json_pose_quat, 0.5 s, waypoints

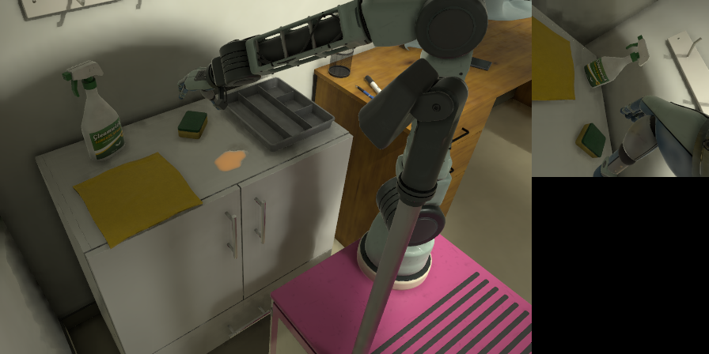R 742 217 974, 37 -23 -90, 78 60 16, 81, tips 13 -10 103, 18 89 104, 3 89 105, -11 90 102, -24 88 86. Camera -134 652 1592, 60 -44 -67, -58 -81 2
{"arm": {"position": [0.742, 0.217, 0.974], "rotation": [0.222, 0.444, 0.868, -0.022], "gripper": 0.081, "thumb": [0.013, -0.010, 0.103], "index": [0.018, 0.089, 0.104], "middle": [0.003, 0.089, 0.105], "ring": [-0.011, 0.090, 0.102], "little": [-0.024, 0.088, 0.086]}}

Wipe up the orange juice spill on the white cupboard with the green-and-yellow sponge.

{"arm": {"position": [0.832, 0.203, 0.934], "rotation": [0.215, 0.391, 0.894, -0.030]}}
